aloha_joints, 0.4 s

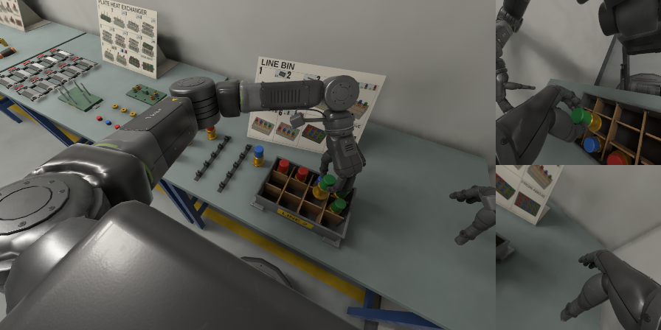R joints 63 78 -72 123 -127 61 -128, 425 -332 1025, 0 0 -100, 100 1 0, 96, tips 15 -12 123, 21 106 124, 4 106 125, -13 107 122, -28 104 102. L joints 74 17 -78 85 107 -80 -66, 382 -36 1020, 0 0 -100, 64 76 0, 24, tips 15 -28 124, 24 -67 125, 6 -67 125, -10 -43 56, -22 -42 51. Torso joints 396. Base. Head 28 56. Camera 55 30 1476, 49 26 -83, 47 -88 0
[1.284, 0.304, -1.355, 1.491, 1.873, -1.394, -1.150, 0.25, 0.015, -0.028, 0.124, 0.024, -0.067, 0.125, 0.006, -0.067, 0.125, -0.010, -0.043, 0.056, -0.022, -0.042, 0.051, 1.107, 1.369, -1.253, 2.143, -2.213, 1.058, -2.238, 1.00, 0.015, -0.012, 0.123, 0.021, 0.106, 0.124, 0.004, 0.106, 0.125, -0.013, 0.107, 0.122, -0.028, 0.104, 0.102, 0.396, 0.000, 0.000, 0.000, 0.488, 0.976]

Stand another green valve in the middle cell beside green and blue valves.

[1.276, 0.304, -1.359, 1.490, 1.867, -1.386, -1.157, 0.09, 0.017, -0.049, 0.117, 0.022, -0.055, 0.122, 0.006, -0.056, 0.121, -0.010, -0.043, 0.056, -0.022, -0.041, 0.051, 1.106, 1.371, -1.253, 2.142, -2.213, 1.055, -2.240, 1.00, 0.015, -0.012, 0.123, 0.021, 0.106, 0.124, 0.004, 0.106, 0.125, -0.013, 0.107, 0.122, -0.028, 0.104, 0.102, 0.396, 0.000, 0.000, 0.000, 0.488, 0.976]
